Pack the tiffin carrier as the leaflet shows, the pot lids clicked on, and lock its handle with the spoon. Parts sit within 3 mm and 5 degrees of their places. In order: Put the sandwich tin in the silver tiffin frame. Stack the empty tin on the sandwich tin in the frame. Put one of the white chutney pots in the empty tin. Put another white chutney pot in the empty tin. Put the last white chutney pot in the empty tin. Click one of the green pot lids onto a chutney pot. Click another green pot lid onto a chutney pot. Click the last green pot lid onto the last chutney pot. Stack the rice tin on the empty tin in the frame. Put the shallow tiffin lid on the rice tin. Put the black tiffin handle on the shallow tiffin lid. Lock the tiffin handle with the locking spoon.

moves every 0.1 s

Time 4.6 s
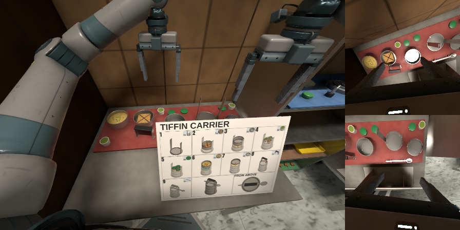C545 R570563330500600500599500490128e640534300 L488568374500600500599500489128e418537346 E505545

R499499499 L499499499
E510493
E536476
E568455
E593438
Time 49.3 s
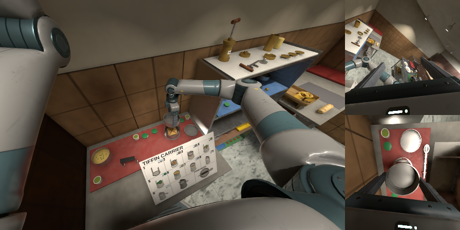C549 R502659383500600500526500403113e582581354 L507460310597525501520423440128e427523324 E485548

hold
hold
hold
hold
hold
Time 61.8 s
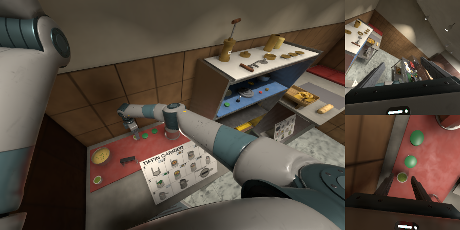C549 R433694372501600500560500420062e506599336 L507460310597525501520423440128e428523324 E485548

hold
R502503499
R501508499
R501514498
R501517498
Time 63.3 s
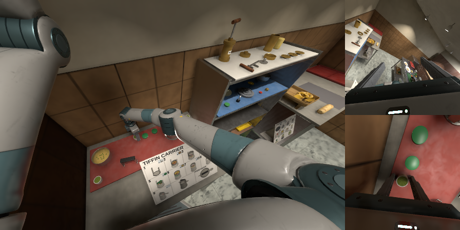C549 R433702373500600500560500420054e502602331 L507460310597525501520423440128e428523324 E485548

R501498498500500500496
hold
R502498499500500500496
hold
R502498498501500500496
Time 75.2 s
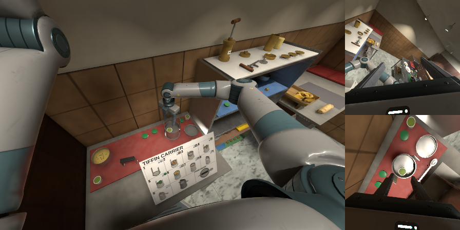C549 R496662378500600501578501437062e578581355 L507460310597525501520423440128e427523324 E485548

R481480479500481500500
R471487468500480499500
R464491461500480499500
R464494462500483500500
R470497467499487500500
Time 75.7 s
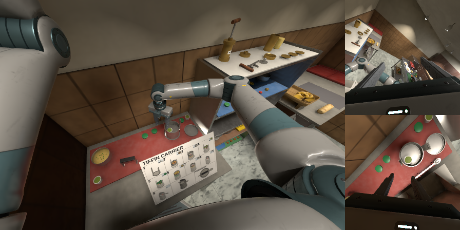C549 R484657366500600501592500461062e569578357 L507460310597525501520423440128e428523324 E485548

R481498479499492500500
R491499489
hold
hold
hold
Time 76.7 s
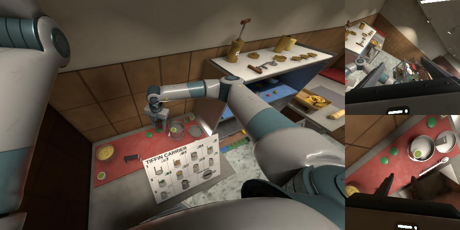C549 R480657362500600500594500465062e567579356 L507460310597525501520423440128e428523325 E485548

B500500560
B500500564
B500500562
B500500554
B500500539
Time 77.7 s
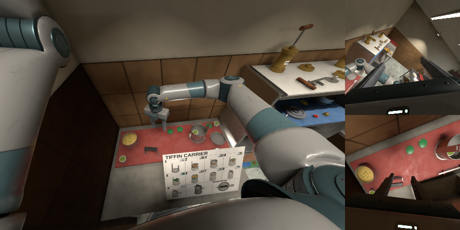C549 R480657362500600500594500465062e564579357 L507460310597525501520423440128e427523323 E485548

hold
R498499497
R492499493500498500500
R483499487500496500500
R472502480500494500500
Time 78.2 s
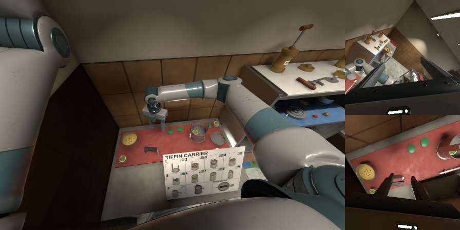C549 R477657360500600500595500468062e563579357 L507460310597525501520423440128e427523324 E485548

R463505474500492500500
R458508472500491500500
R456510471501491500500
R456511472501491500500
R457513473501491500500
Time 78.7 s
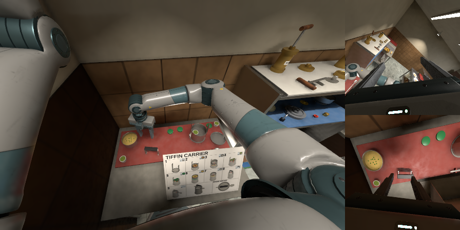C549 R460661349501600500598499480062e546582356 L507460310597525501520423440128e428523324 E485548

R459515474500490501500
R460517475500490501500
R460518476500490501500
R459519477501491501500
R460519478501491501500
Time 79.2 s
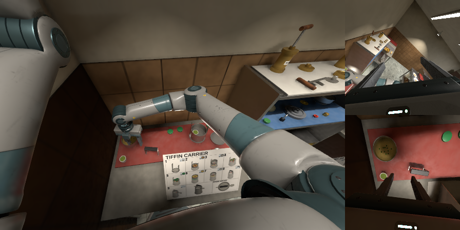C549 R443669340500600501600500494062e528587351 L507460310597525501520423440128e428523324 E485548

R462520479500491500500
R463521480500491500500
R462522480500491501500
R460525478501491501500
R461528479501492501500
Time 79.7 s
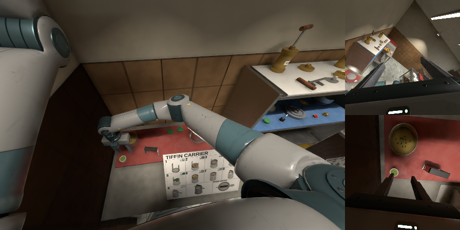C549 R426679331500600500600500507062e511592342 L507460310597525501520423440128e428523324 E485548

R469533483501493501500
R478536488500495501500
R489533494
R496528498
R499517499501499501500
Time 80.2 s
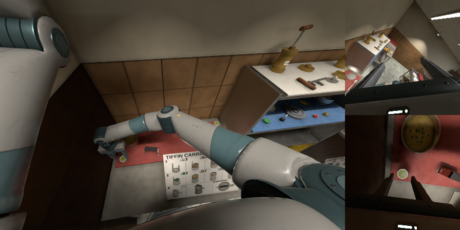C548 R419691328500600500599500512062e501599332 L507460310597525501520423440128e428523324 E485548

R501508500
hold
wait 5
R502499500
hold
hold
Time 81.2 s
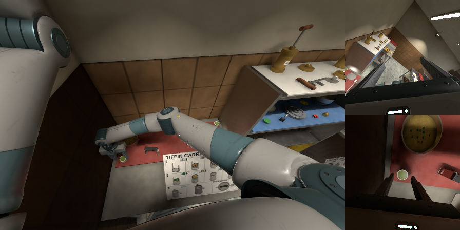C549 R419694328500600501599500513062e501600332 L507460310597525501520423440128e428524324 E485548

R502499499
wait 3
R501503499
R501508500
R500515499
R500518499
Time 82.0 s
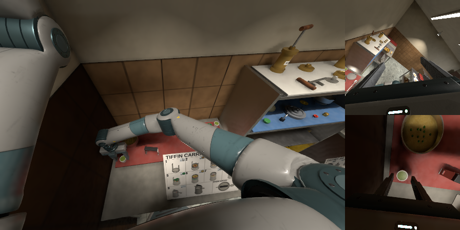C549 R419696328500600501599500513062e500602331 L507460310597525501520423440128e428524324 E485548

R500517499
R500513499500500500500
R500508499
hold
hold
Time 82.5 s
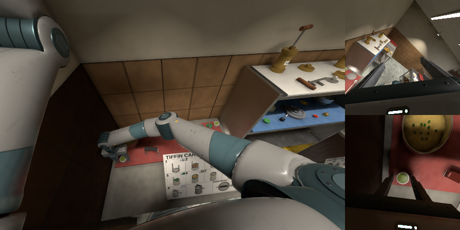C548 R418702328500600500599500513062e499605328 L507460310597525501520423440128e428523324 E485548

hold
R502499500500500500496
hold
R502499500500500500496
R501499499
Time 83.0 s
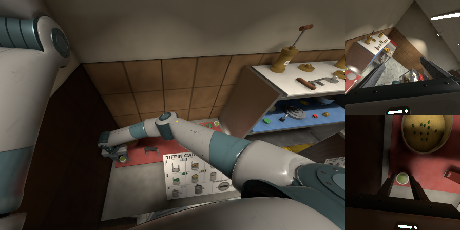C548 R419702328500600500599500513054e499605328 L507460310597525501520423440128e428524324 E485548

R501498499500500500496
hold
R501498499500500500496
R501499499
R501499499500500500496
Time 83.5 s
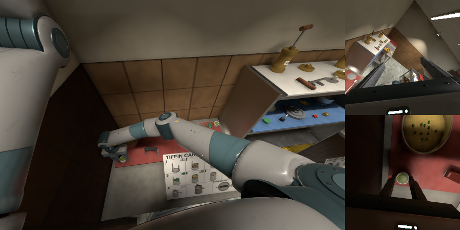C548 R419702328500600500599500513042e499605328 L507460310597525501520423440128e428524324 E485548

hold
R501499499500500501496
hold
R501499499500500500496
hold
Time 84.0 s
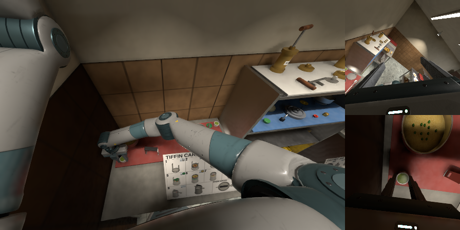C548 R418702328500600500599500513041e499605328 L507460310597525501520423440128e428524324 E485548

hold
hold
R502490499
R503481499
R505469500
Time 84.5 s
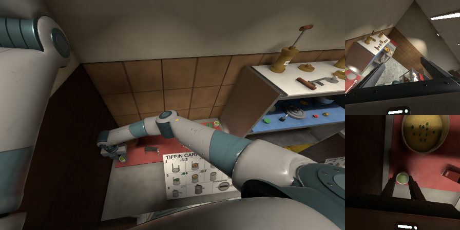C548 R419698328500600501599500513041e499603329 L507460310597525501520423440128e428524324 E485548

R506463500
R507462501500499500500
R508465502
R511469503500498500500
R513471504e514488515
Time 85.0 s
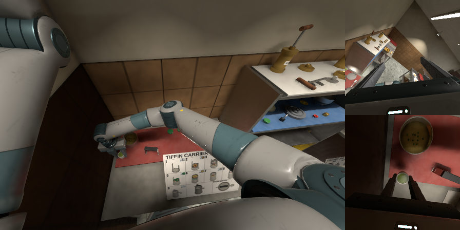C549 R422684329500600501599500514041e503596336 L507460310597525501520423440128e428524324 E485548

R516472506500498500500
R518473507500498500500
R520473510500498500500
R522474511
R524475513500498500500
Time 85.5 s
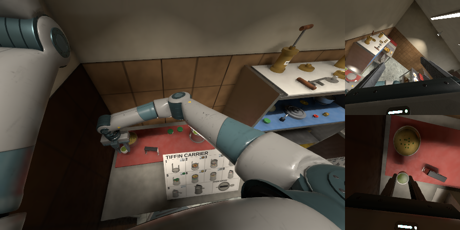C549 R428674332499600501599501517041e512590343 L507460310597525501520423440128e428523324 E485548

R526477514
R528478514500498499500
R530479515500498499500
R532480516
R534481518500498500500
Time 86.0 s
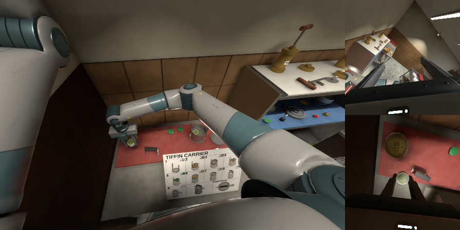C549 R441665339499600501598500520041e523583350 L507460310597525501520423440128e428523324 E485548

R537482519499498500500
R539483521499498500500
R541484523500498500500
R543486525500498499500
R546487525500498499500
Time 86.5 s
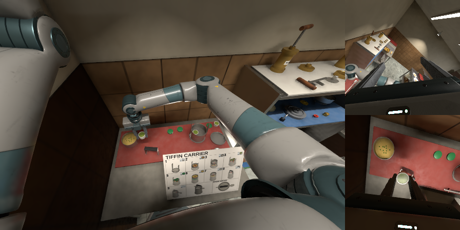C549 R457658349499600501597501523041e540578356 L507460310597525501520423440128e428523324 E485548

R548488526500498499500
R550491527500498500500
R550495528500498500500
R544497524
R535499518
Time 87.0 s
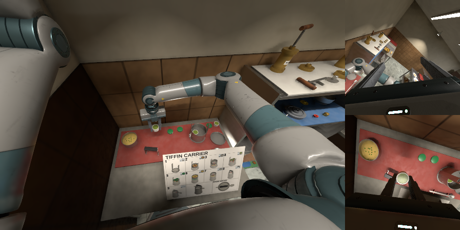C549 R477656360499600501597501525041e560575358 L507460310597525501520423440128e427523323 E485548

R521499510500499499500
hold
hold
hold
hold
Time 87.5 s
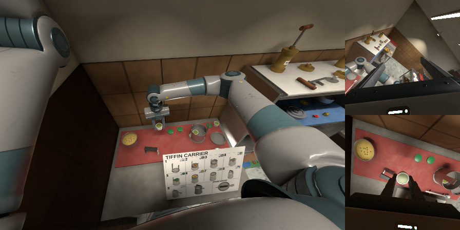C549 R481656362500600501597500526041e565574358 L507460310597525501520423440128e428523324 E485548

hold
hold
hold
R499499498
hold
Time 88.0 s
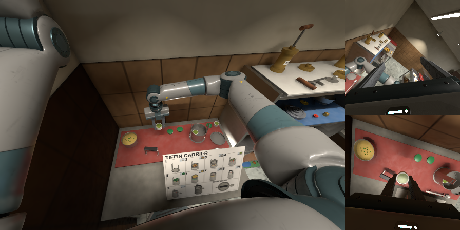C549 R481656362500600501597500526041e565574358 L507460310597525501520423440128e427523323 E485548

hold
hold
hold
B500500496
B500500484
B500500467
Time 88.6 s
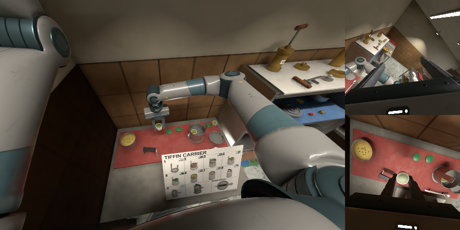C549 R481656362500600501597500526041e563574359 L507460310597525501520423440128e427523323 E485548

B500500452
B500500441
B500500435
B500500433
B500500438
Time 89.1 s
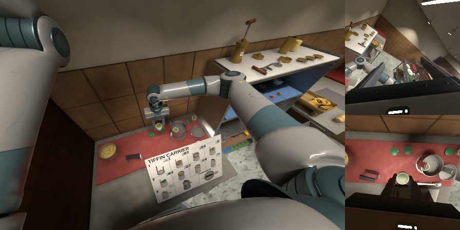C549 R480656362500600500597500526041e561574359 L507460310597525501520423440128e425523321 E485548

B500500448
B500500461
B500500478
hold
hold
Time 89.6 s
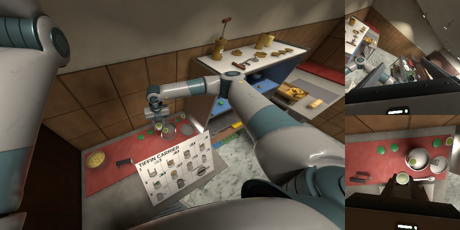C549 R480656362500600500597500526041e564574358 L507460310597525501520423440128e427523323 E485548

hold
hold
hold
hold
R506499508
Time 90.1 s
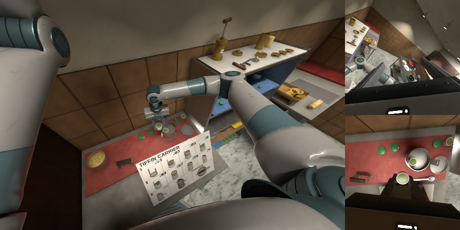C549 R480656362500600501597500526041e564574358 L507460310597525501520423440128e427523323 E485548

R511499518
R518499530500499500500
R523500537
R524500540501498500500
R523500539
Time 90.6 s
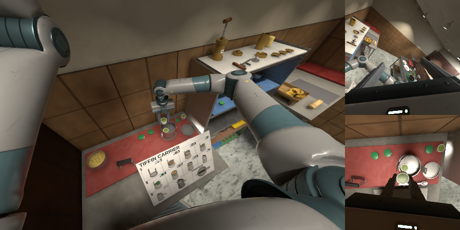C549 R488656375500600500596500527041e570573358 L507460310597525501520423440128e427523323 E485548

R518501534501498500500
R514501528
R508503521
R503505514501499500500
R500513509
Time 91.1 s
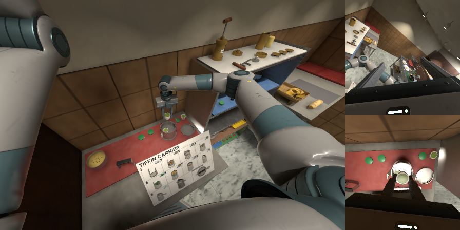C549 R493658386500600501596500529041e573573357 L507460310597525501520423440128e427523323 E485548

R498522506
R498533504
R498540502
R499539500
R499531500
